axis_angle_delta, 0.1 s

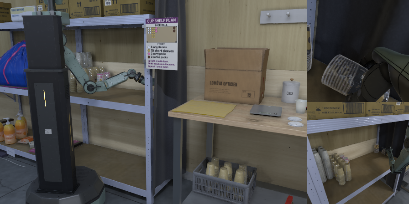R 359 -689 895, 27 -41 -87, -28 -90 34, 78, tips 20 8 149, 27 107 150, 5 105 150, -17 102 145. Base. Camera -1814 -900 1326, 97 11 -23, 11 -99 -1

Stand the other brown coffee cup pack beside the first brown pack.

position: 0.2 0.6 2.8; rotation: -0.26 0.41 0.87 4.6; gripper: 6.3; thumb: 0.2 4.2 -0.7; index: 0.0 -2.6 -0.2; middle: 0.0 -1.1 -0.2; ring: 0.1 -0.7 0.0
base: 0.0 0.0 0.0
